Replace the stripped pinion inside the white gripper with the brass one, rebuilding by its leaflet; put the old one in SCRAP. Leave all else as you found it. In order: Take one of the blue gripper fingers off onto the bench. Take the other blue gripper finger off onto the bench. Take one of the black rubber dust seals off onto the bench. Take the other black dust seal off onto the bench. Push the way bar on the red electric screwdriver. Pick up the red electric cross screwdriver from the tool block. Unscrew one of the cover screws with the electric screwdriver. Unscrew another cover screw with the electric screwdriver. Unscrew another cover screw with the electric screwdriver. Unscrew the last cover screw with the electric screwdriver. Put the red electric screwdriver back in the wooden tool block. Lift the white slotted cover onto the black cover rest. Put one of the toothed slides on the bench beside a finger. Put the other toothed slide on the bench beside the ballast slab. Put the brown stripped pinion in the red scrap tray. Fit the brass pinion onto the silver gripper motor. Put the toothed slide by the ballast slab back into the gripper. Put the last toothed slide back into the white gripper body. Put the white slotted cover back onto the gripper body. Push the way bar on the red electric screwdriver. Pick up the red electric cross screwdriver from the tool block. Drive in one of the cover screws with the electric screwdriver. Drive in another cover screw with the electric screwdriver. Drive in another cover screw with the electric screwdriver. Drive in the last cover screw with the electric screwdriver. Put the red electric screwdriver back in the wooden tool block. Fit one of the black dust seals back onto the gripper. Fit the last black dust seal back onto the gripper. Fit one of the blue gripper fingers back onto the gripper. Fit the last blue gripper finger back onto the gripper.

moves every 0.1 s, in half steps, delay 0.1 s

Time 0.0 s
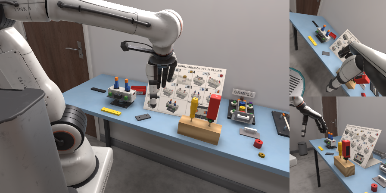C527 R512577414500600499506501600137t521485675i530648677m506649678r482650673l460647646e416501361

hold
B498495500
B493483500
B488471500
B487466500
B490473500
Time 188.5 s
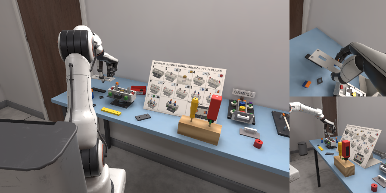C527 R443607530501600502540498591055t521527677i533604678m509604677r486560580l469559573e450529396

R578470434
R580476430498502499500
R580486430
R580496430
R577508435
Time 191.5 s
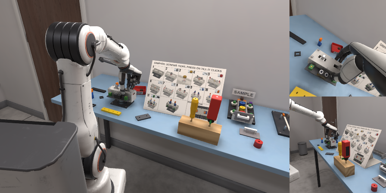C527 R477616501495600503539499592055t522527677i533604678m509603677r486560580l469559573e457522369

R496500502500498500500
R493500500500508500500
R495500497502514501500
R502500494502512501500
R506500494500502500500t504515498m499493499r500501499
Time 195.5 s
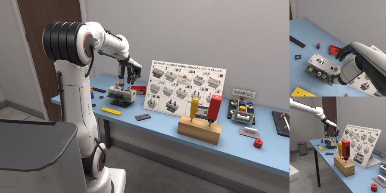C527 R477607501495600503541499591075t521518677i534614678m509614678r486558594l470556585e457521367

Rt501510500i496515500m497490501
Ri496516500
Ri498516499m498489500
Ri501516498m499494499
Ri501516497
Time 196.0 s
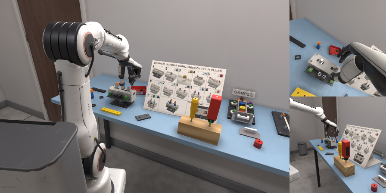C527 R477607501495600503541499591068t523527677i530629678m506604679r486558594l470556585e457521367

Ri501516497
Ri501516496
Ri501516495
Ri501515494
Ri501515493
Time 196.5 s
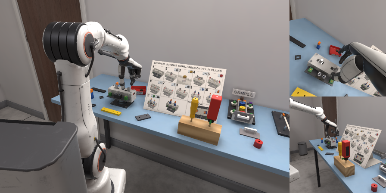C527 R477607501495600503541499591079t523528677i532656673m505601678r486558594l470556585e457521367

Ri501515492
Ri501512493
R503498495i501508495
R516490482497500501500
R530480464493498503500i500502499
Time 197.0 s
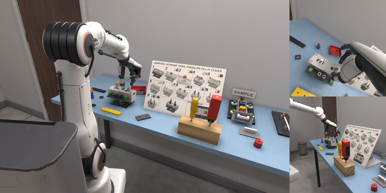C527 R477606501495600503541499591090t522528677i534677662m505601678r486558594l470556585e457521367

R540472440491494504500
R545470419487492506500i500502499
R547472409486492507500i500502499
R548478407483492508500
R551482409482494510500
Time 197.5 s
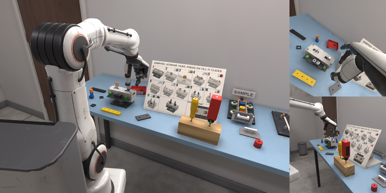C527 R487600483491599494536509593091t522528677i534680660m505601678r486558594l470556585e455521357

R557484411482494510500
R565490413483494508500
R571494419486496507500
R575500420488498507500
R575504420491498506500
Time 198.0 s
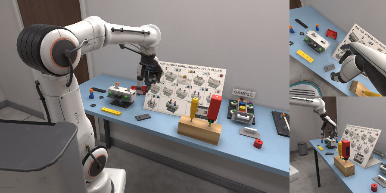C527 R502596459483597482530523593092t522528677i534681660m505601678r486558594l470556585e451521352

R573504416495498508500
R572504413497500508500
R566506412500500504500
R563510409501498503500
R559514405502498501500
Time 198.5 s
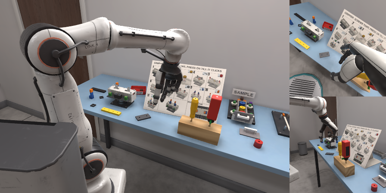C527 R521597436476595481527525593092t522528677i534681660m505601678r486558594l470556585e449521355

R553518406501500498500
R550522404502500494500
R549526405503502492500
R549530405505504489500
R551532409506504487500
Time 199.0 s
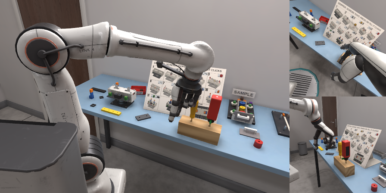C527 R536603408480597488528518594092t522528677i534681660m505601678r486558594l470556585e446522358

R559534415505506484500
R569536425506508483500
R577536440506510483500
R582536450506512483500
R572528465505510484500
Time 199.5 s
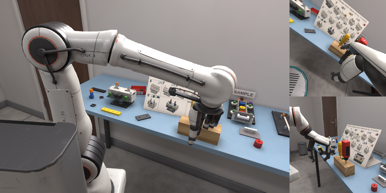C527 R553611390492600497536506593092t522528677i534681660m505601678r486558594l470556585e451521360

R552518481503508488500
R527510491
R508504498
hold
hold
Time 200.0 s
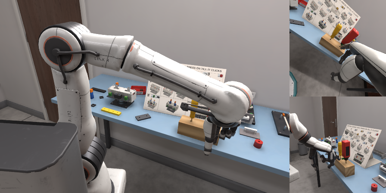C527 R565616385499600501541500591092t522528677i534681660m505601678r486558594l470556585e458521360

hold
hold
R498500503
hold
hold
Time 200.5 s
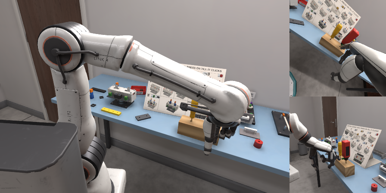C527 R565616385500600500541500591092t522528677i534681660m505601678r486558594l470556585e458521360

hold
R500502507501500503500
R502504511500498504500
R504504512500498504500
R506500513
R506498516
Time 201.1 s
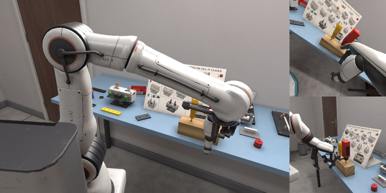C527 R566617387497600500541501591091t522528677i534681660m505601678r486558594l470556585e460521360

R505498515
Ri501504497
Ri501507495
R500500500i501504497
Ri499500500
